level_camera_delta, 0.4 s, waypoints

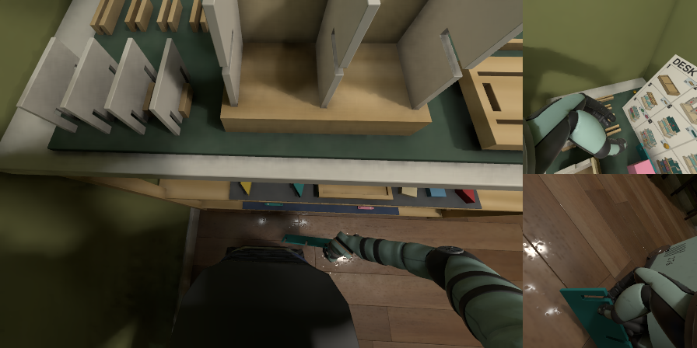R 281 871 -96, -9 93 34, 1 35 -94, 1, tips 12 31 104, 15 44 105, 3 45 105. L -42 -46 288, 28 72 63, 94 -34 -3, 31, tips 13 -18 104, 18 -61 106, 3 -61 106. Base. Camera 1017, -2 96 28, 100 2 0

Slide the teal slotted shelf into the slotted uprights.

R512482501497502495499t503517493i501489495m500494497 L500500500500500500501t500501500i500500499m500500499
